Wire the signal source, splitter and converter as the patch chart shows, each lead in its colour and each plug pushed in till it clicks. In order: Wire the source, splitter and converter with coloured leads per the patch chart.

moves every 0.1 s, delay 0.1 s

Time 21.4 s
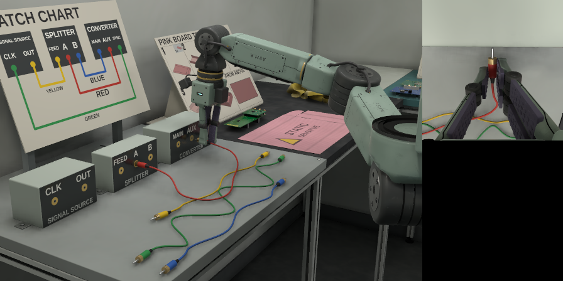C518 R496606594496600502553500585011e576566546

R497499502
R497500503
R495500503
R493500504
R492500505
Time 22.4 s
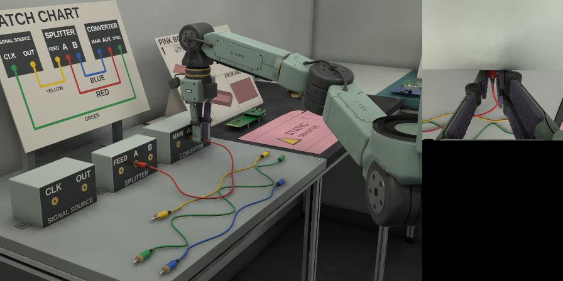C518 R492605597501600499553500585011e561564544

hold
hold
R498500501
R501500499
R502500499
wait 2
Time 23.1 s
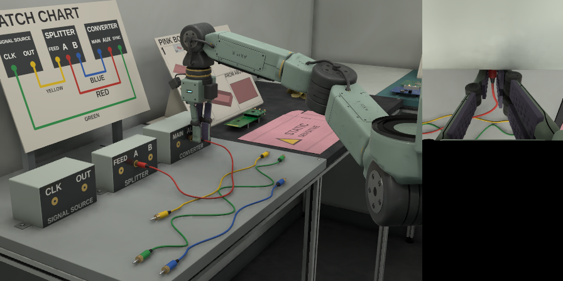C518 R492605597500600500553500585011e563564545

R501500499499500500517
hold
hold
hold
hold
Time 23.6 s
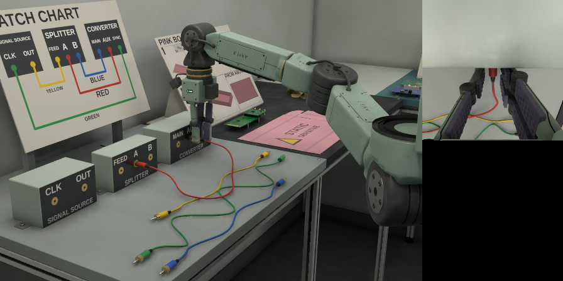C518 R492605596500600499553500585026e563565545

hold
R501499500501500500500
R504493498503501501500
R507486495505502503500
R509484494507507505500
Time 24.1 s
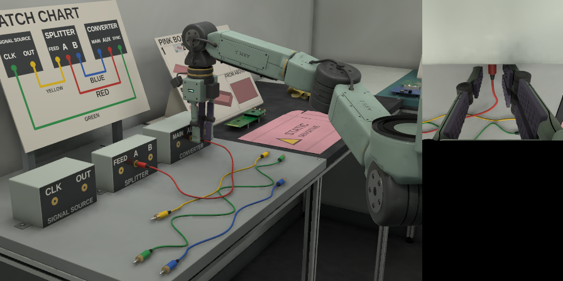C518 R493604596499600502554499584028e565564545

R510487494509512506500
R510491494510514507500
R510491493511514508500
R511493494511514508500e535498497
R512494494511514508500
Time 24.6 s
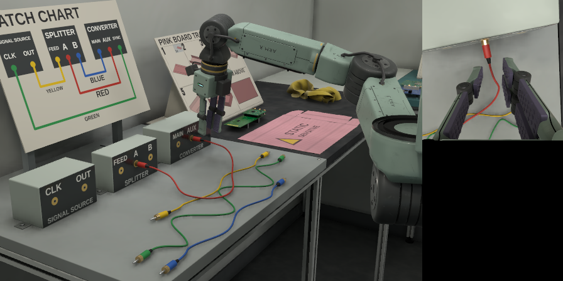C518 R498598593490597521571492570028e583560544

R513495494510514507500
R514495493510515507500
R515496492509515506500
R516497493508516505500
R518497494506517504500
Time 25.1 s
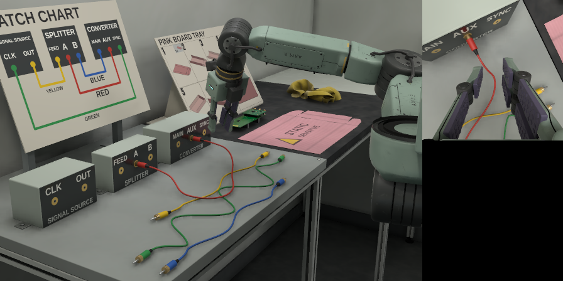C518 R506596589487590542587491548028e599558541

R520498494503518503500
R521499494501519503500
R522499494500519503500
R522501495500519503500
R522502496500519504500
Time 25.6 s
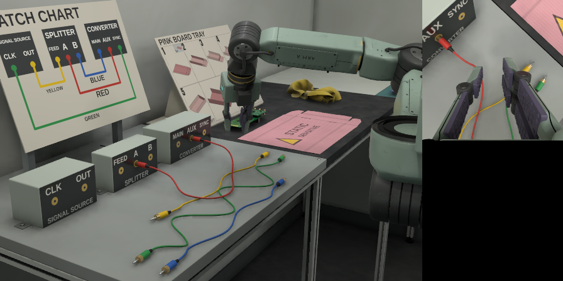C518 R516595586496587549598495517028e606554538

R522504497500519504500
R520504497500519504500
R519506498501519505500
R517508499501518505500
R515510500502518506500
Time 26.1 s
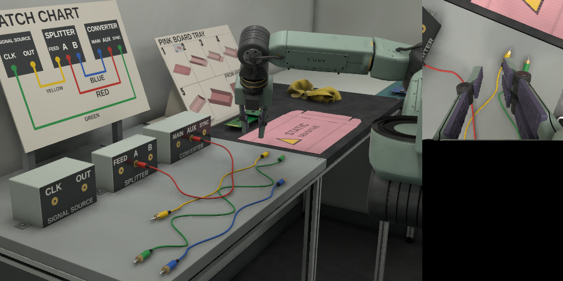C518 R527597584505587550598504483028e611553536

R511510500502518507500
R509512501502518508500
R506513502501517508500
R502513501501514507500
R500510501501510505500
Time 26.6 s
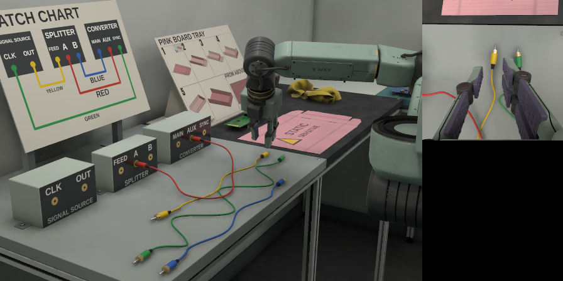C518 R531603585509586550587517454028e614556535

hold
R500502500
R500500500500500500500
hold
R500501501499500500500
R501504506493500502500
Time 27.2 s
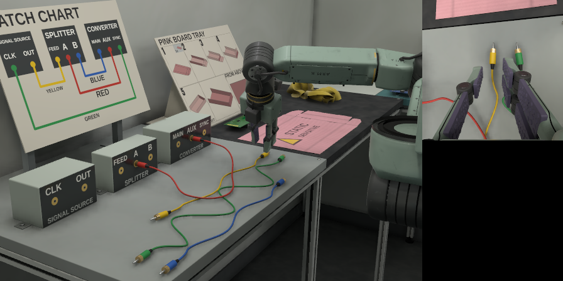C518 R531605585510586550583520449028e614557536

R502507512486500503500
R503508515482500504500
R502508512481500504500
R502509509481500503500
R501509508482499503500
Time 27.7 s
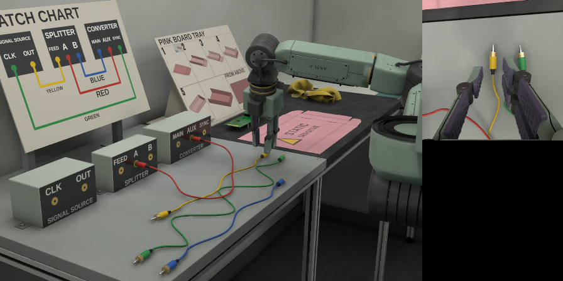C518 R532608591505597525582510444028e612562539

R501510506483499504500
R501511505484500504500
R501512503490500502500
R500511501496500500500
R500507500
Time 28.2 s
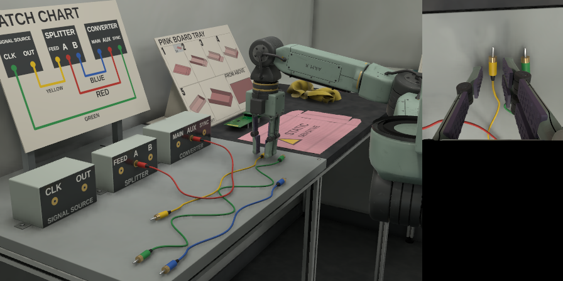C518 R533614593500600500583500444028e606569542

hold
R500501500
hold
R500500500500500500472
hold
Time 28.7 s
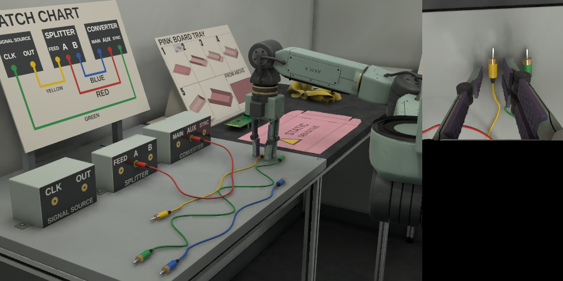C518 R533615593500600500583500444028e606570542

hold
hold
hold
hold
hold
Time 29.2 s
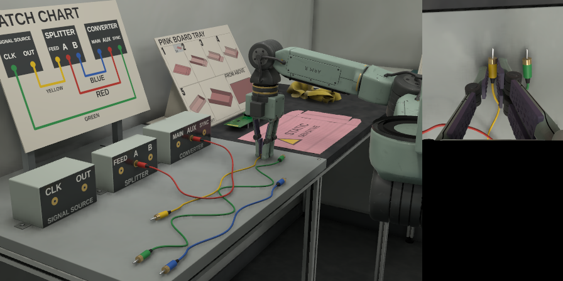C518 R533615593500600500583500444011e606570542

hold
R500499499
R499492498501498500500
R497485497502496501500
R494480493504491502500
R491481489507486502500
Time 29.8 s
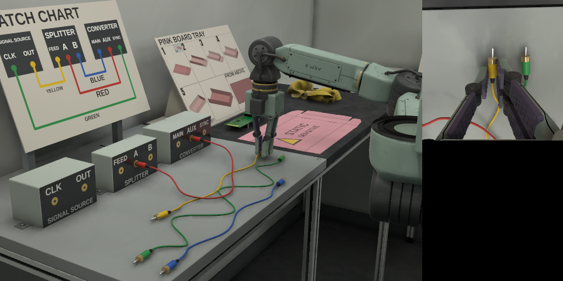C518 R532612593500600501584501446011e606568542

R488482485510484503500
R487486483511485504500
R484487481512485505500e515500494
R483489480512486506500e514504495
R481491478512486506500
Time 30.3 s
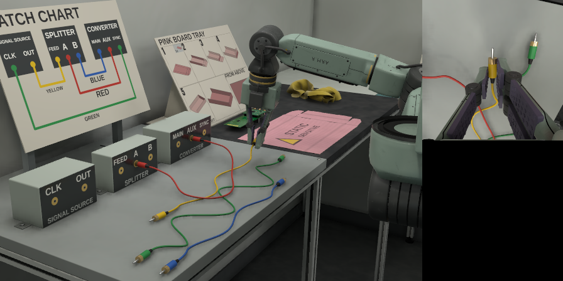C518 R526604585492598518595513470011e612565539

R480492477511486506500
R478493474511486507500
R476494473510485507500
R472496470509484506500
R468497467507483504500
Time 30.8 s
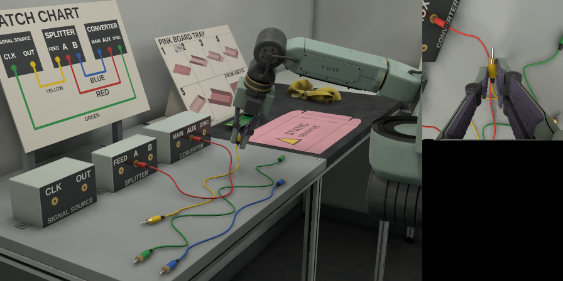C518 R515600572474591533596528499011e617568537

R464498464505482502500
R461499462504481500500
R460501463504481499500
R461503464504482498500
R460505465505482498500
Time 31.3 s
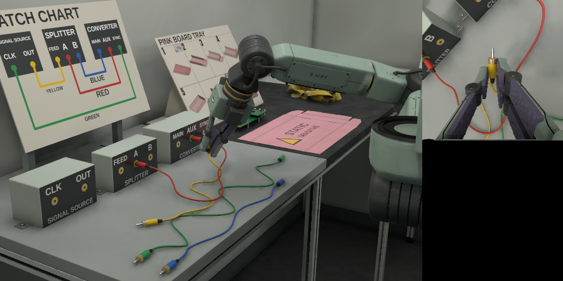C518 R497599554461587532590528532011e608567541

R460507467506481497500
R462509471506482497500
R463510474507482496500
R466511479508483496500
R470512484508483496500
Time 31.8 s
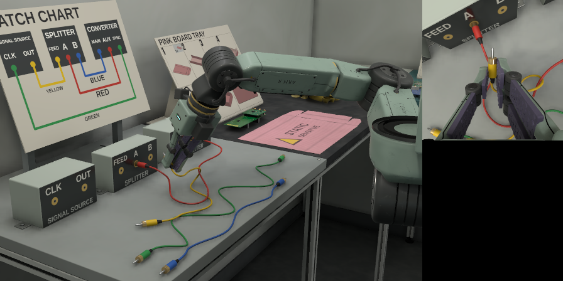C518 R477603538457586528576518562011e589565545

R472513490508483496500
R475514494508483496500
R481512499507486496500
R488509502505490497500
hold
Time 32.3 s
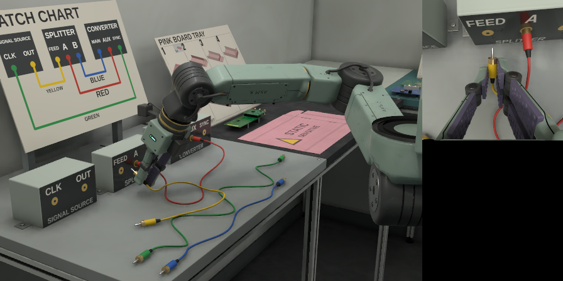C518 R464609533456586527556503583011e576565546

R499501501
R500500500
hold
hold
hold
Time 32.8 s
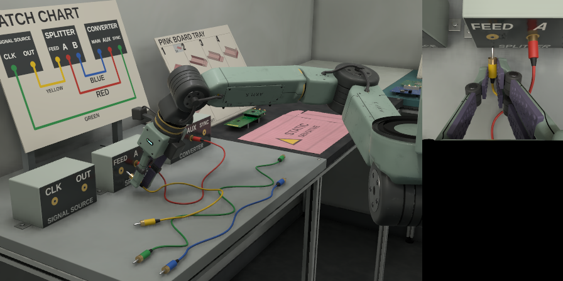C518 R462611534456586527553500585011e575565546

hold
hold
hold
hold
hold
